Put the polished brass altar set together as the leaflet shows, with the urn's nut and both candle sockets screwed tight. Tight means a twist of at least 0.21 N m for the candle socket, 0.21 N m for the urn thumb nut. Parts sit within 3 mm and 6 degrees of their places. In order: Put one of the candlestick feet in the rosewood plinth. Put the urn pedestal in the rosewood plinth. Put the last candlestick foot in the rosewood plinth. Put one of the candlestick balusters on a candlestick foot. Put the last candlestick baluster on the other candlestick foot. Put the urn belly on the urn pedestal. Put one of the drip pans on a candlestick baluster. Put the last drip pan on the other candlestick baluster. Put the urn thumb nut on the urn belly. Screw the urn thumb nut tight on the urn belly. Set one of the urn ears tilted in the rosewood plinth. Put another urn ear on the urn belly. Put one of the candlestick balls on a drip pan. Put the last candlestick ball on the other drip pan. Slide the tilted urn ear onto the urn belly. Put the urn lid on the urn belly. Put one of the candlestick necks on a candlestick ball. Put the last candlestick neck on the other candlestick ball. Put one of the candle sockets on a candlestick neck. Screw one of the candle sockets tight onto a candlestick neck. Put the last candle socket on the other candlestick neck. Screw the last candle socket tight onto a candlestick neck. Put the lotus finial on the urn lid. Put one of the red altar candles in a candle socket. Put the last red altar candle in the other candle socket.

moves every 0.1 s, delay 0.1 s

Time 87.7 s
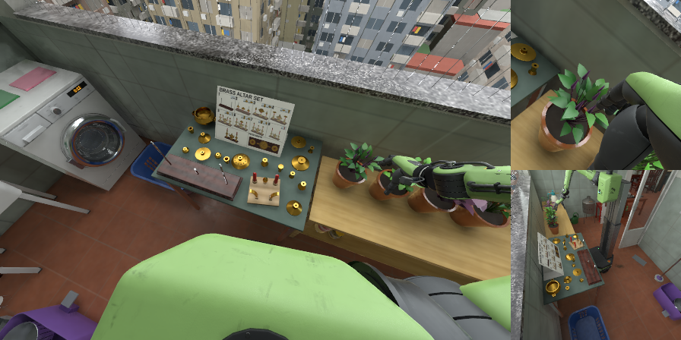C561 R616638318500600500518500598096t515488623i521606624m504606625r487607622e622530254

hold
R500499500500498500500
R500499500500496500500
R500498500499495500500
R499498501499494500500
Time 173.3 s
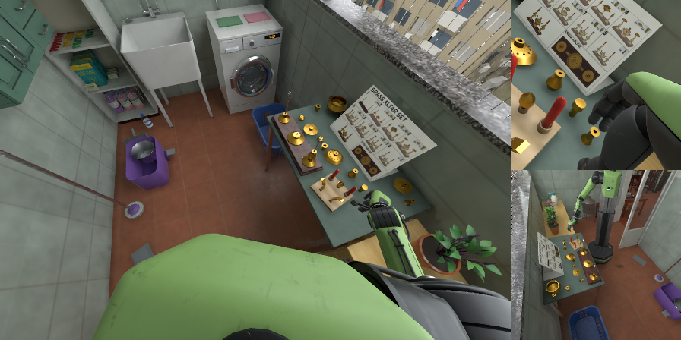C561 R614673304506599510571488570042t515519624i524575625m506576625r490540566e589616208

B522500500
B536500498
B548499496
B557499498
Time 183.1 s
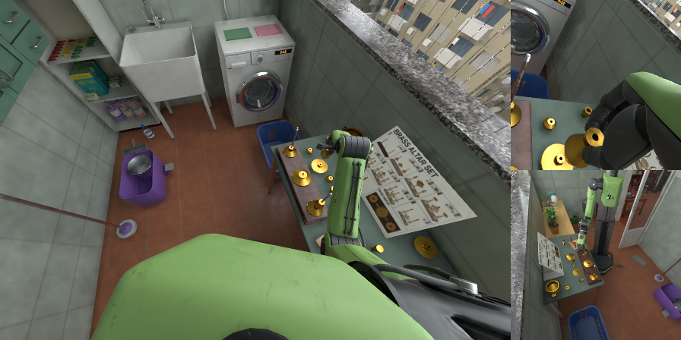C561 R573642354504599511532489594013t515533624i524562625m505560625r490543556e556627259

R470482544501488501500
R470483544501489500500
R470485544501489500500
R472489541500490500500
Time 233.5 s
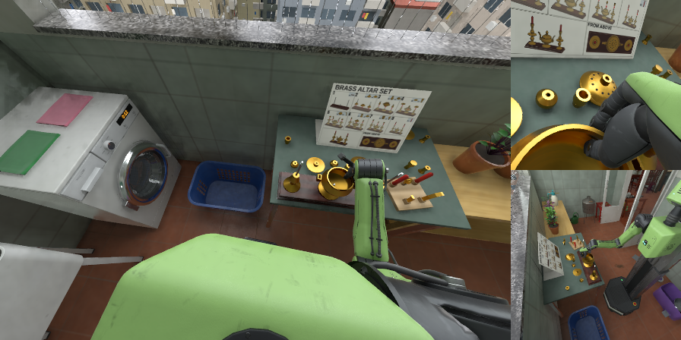C561 R597661331490599503580507560000t516540623i520555625m503552625r487548622e573627242

hold
Rt500508497
hold
R498498499
R497498498
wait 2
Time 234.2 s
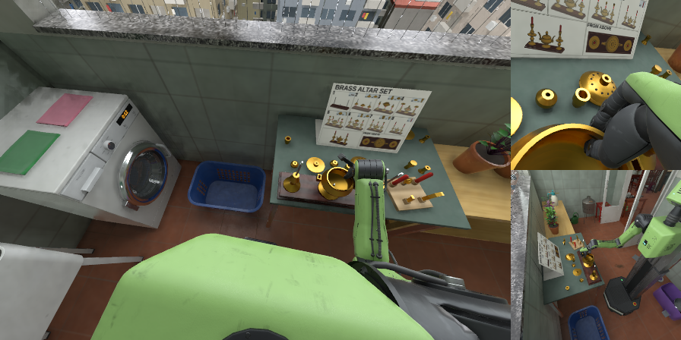C561 R597661330490599503580506560000t516540623i520555625m503552625r487548622e573627241

hold
R497500501
R497500502500499500500
R496499503
R496498503500499500500t499507498i500492497
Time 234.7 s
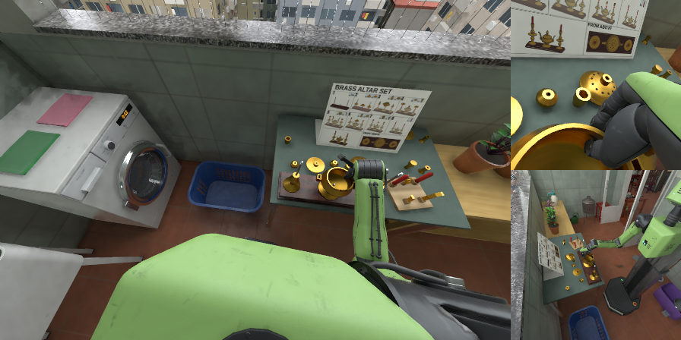C561 R596661330490599503580506560000t516540623i520555625m503552625r487548622e573627241

R496499503500499500500
R497499503500499500500
R497499502
hold
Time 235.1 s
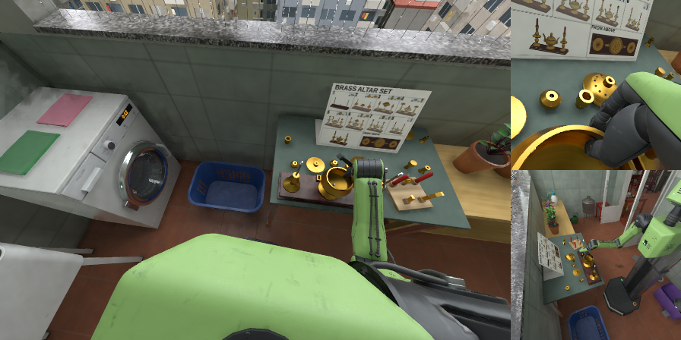C561 R596661331490599503579506562000t515540623i521555625m503552626r487548622e572627242

Rr501498499
R498499500499500500500
hold
hold
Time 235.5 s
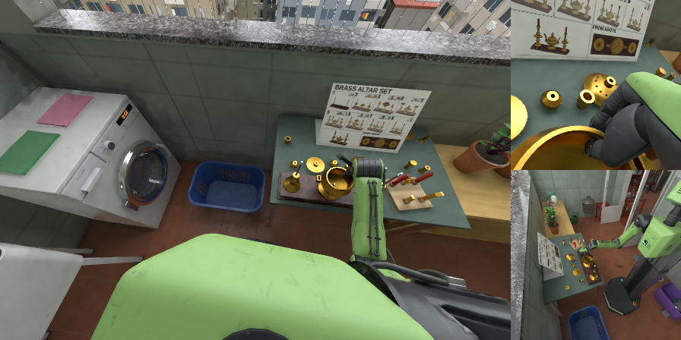C561 R595661332489599503578507562000t515540623i521554625m503552626r488548622e572627243

R498499501500500500500
hold
hold
R498498500
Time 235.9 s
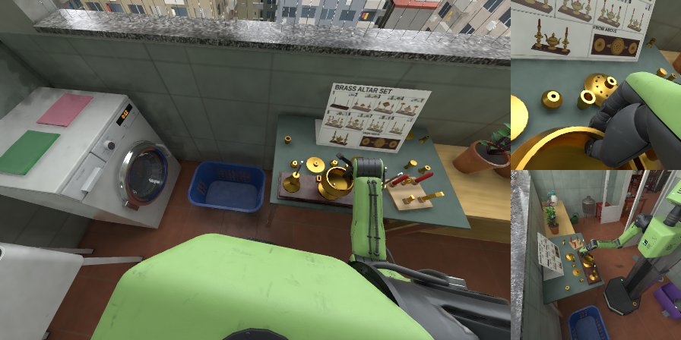C561 R595661332489599503578507562000t515540623i521554625m503553626r488548622e572627243

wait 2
R498499500t500505498i500495498m501496498
Rt500502499i500498499m500498499r500499500
Rt500499500i500501500m500501500r500501500
Rt500498500i500502500m500502500r500502500
Rt500496500i500503500m500503500r500504500
Rt500495500i500504499m500504499r500505500
Rt500487501i500512500m500515500r499517500
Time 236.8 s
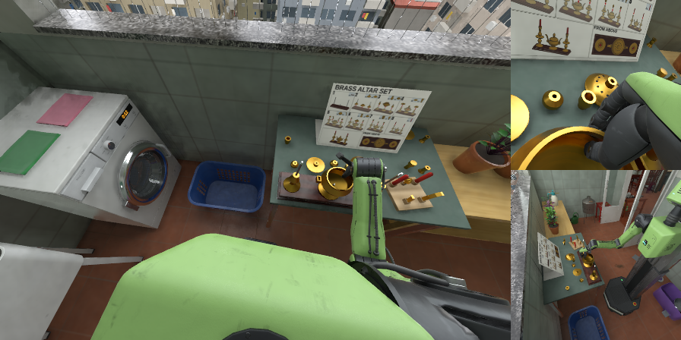C561 R595661332489599503578507562005t515537623i521558625m503556626r487552622e572627243

Rt500479501i500519500m500522499r501524500
Rt500483501m501518500r501518500
Rr501511499
Rr500505499
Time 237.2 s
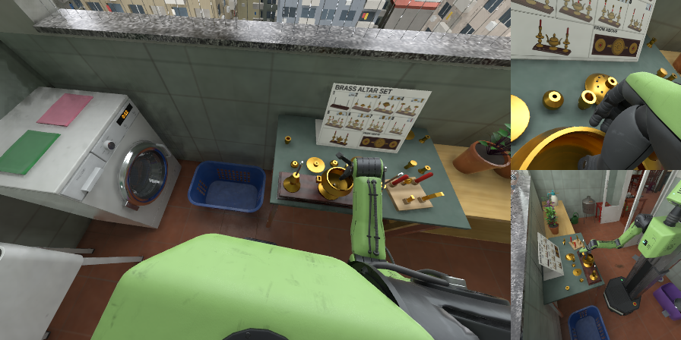C561 R595661332489599503578507562043t515518624i521576625m504577625r488574622e572627243

hold
hold
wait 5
R501501500
hold
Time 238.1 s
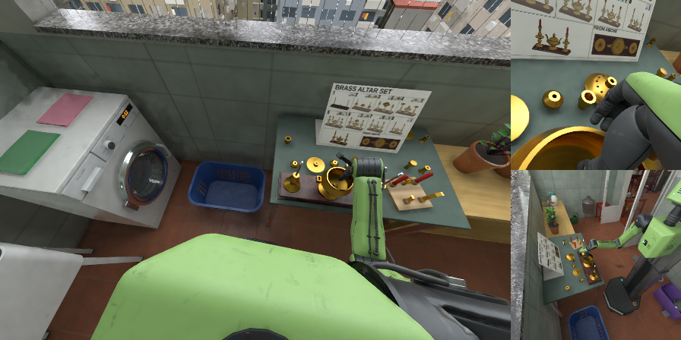C561 R595661332489599503578507562046t514516624i521577625m504578625r488578621e572627243

hold
hold
R498494498500502500500e502507503
R497487497499503501500
R498480498499503500500
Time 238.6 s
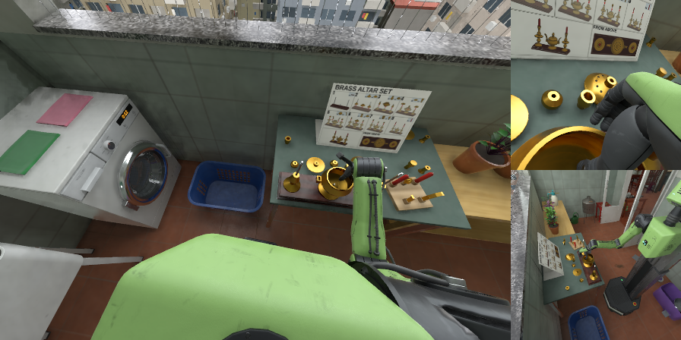C561 R595659332489599503579507561046t514516624i521577625m504578625r488578621e572627243

R499475500500502500500
R499477500500502500500
R500481500
R500489500
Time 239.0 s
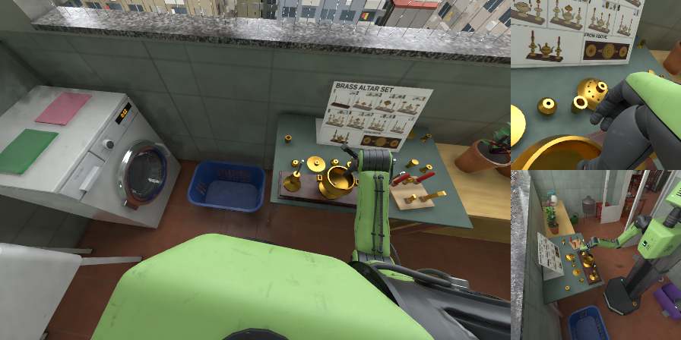C561 R595649331489599503581507558046t514516624i521577625m504578625r488578621e574626246

R500496500500500500500
hold
R500500500
hold
Rt500497500i500504501m500501500r500499500
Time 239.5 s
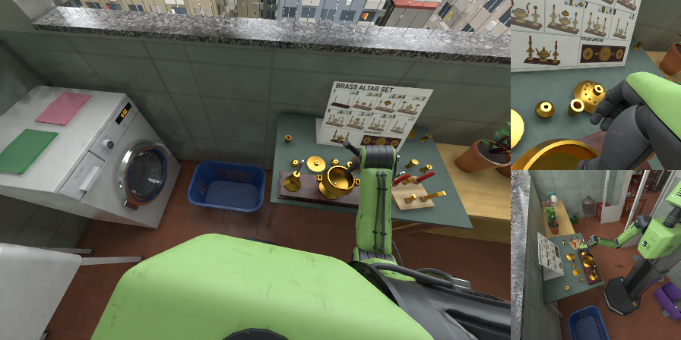C561 R595646331490599503582507557046t514516624i521577625m504578625r488578621e575625247

Rt500488501i501514502m500509501r500488496
Rt500478500i502519501m501519501r501467476
Rt501475499i502523498m502525500r502464457
Rt501482498i502516497m502520499r502477453
Rr501493471
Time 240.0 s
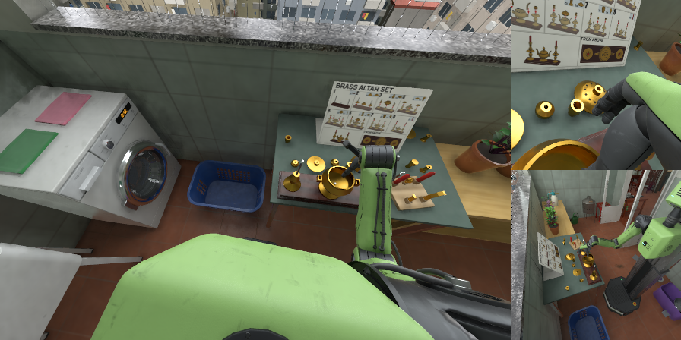C561 R595646331490599503582507557084t515497625i523597626m505595627r489546599e575625247

hold
Rr500500495
R499499501t500503501i500493501m500496500r500501496e501507505
R498496504499498499500t500512501i500484501m500489499
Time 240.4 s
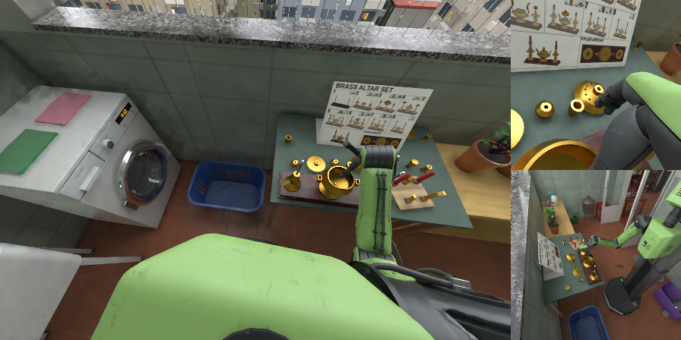C561 R595646331490599503582507557096t515488623i524606624m506606626r490540570e575625247

R496493508499495499500t500515501i500485501m500489500
R493492513500491498500t500513500i500488500m500488500
R489495516500488498500t500510500i500488500m500488500
R488497517499485497500t500513500i500488500m500488500
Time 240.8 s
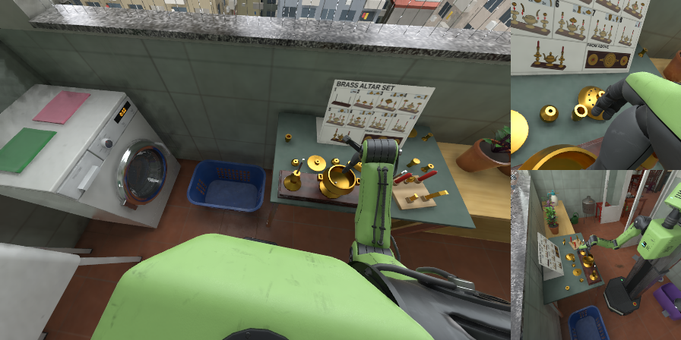C561 R593642334491600501577506563074t515502624i524589625m506594625r490541566e574625251

R488498518499484496500t500514500i500488500m500488500
R488500517500485496500t500512500i500495500m500488500
R487502517500486497500t500503500i500495500m500495500
R487504516500486497500t500502500m500495500
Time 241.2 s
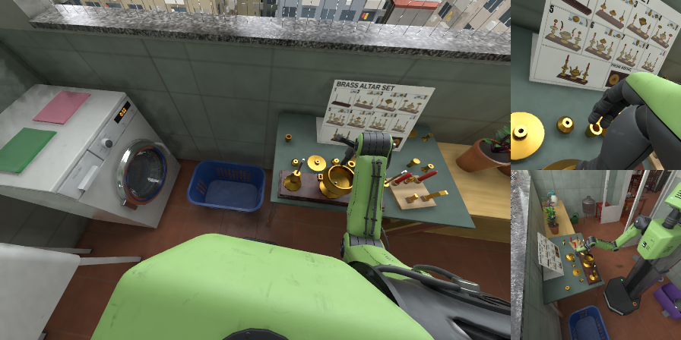C561 R588641341496600499562503578045t515517624i524576625m506579625r490541566e569625257

R487506516499486496500t500499500i500499500m500499500
R486510517500485496500t500505499i500498499m500497499r500500499
R485516518500483495500t500502500i500499500m500498500
R483526520499482495500t500503500i500498500m500498500
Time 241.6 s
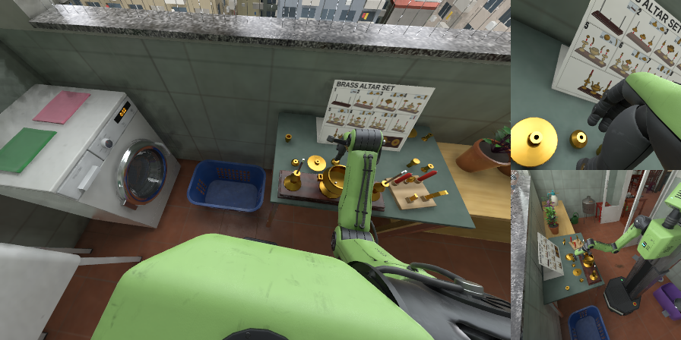C561 R583644348502600498545501589041t515518624i524574625m506575625r490541566e564625261

R483533521499483495500t500499500i500501500m500501500
R485538518500486496500t499500500i500501500m501500500r500500501
R488540514500489497500
R493535508500493498500m500499500
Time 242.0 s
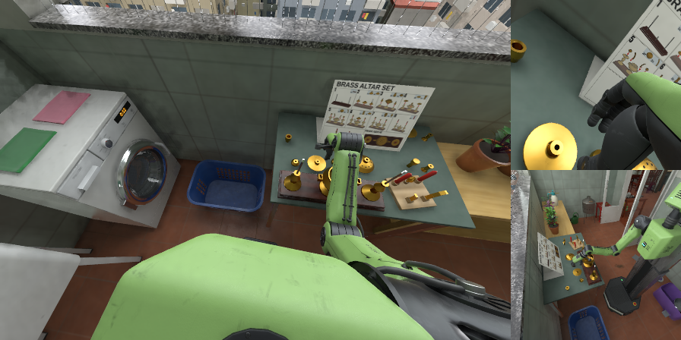C561 R577657356510599497522500598038t515520624i524573625m506574625r490541566e557626264

R496527503500496499500
R499515500
R499506499
hold
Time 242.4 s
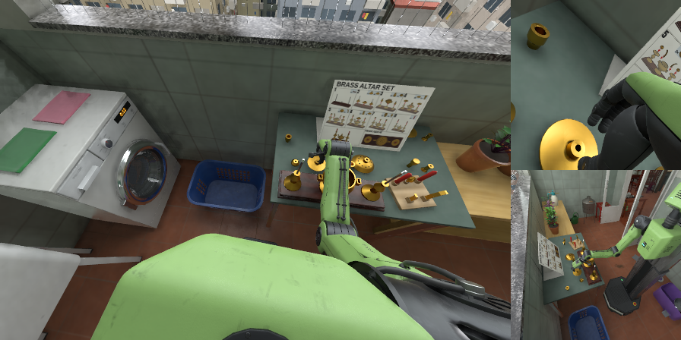C561 R575668359512599497515501599038t515520624i524573625m506573625r490541566e555626264

R500500500
R500501500e501508500
R501506500
R501511500
